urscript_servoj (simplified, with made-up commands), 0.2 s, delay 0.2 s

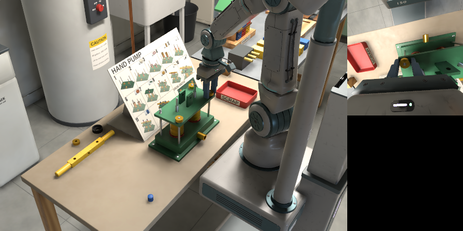R joints 23 -1 7 139 0 43 168, 341 -81 158, -1 0 -100, 7 100 0, 32. Torso joints 505. Base. Camera -292 920 965, 49 -62 -61, -78 -63 0
servoj([0.3994, -0.0198, 0.1194, 2.4245, -0.0005, 0.7424, 2.9308])
rq_move(180)
set_torso([0.505])
set_base([0.000, 0.000, 0.0000])

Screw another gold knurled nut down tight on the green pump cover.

servoj([0.3899, -0.0220, 0.1084, 2.4273, -0.0038, 0.7403, 2.5554])
set_base([0.000, 0.000, -0.0002])
